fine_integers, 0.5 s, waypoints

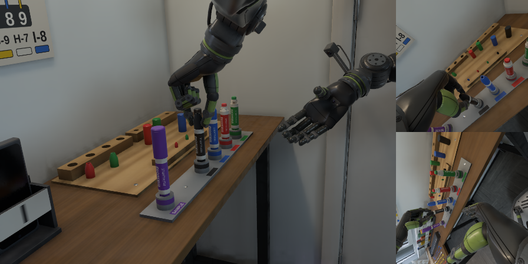R 232 113 839, -6 100 8, 61 10 -79, 96, tips 15 -12 123, 21 106 124, 4 106 125, -13 107 122, -28 104 102. L 335 308 852, 0 0 -100, -97 -23 0, 5, tips 15 -33 124, 16 -62 125, 6 -45 62, -10 -42 56, -22 -42 51. Camera -161 775 1045, 70 -65 -30, -70 -71 -6
23212,11337,83893,-14160,-5327,-4840,9600,1503,-1196,12309,2108,10565,12424,398,10619,12530,-1252,10670,12162,-2813,10438,10222,33503,30842,85225,-24643,19450,65,527,1529,-3290,12399,1573,-6156,12494,626,-4479,6244,-983,-4221,5583,-2189,-4187,5063

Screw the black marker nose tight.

23235,11334,83919,-14160,-5331,-4843,9600,1493,-1193,12310,2112,10562,12425,393,10616,12531,-1256,10666,12164,-2816,10434,10224,33509,30841,85226,-24640,19455,65,1158,1542,-2847,12421,1576,-6522,12526,623,-4484,6241,-992,-4239,5569,-2158,-4188,5052
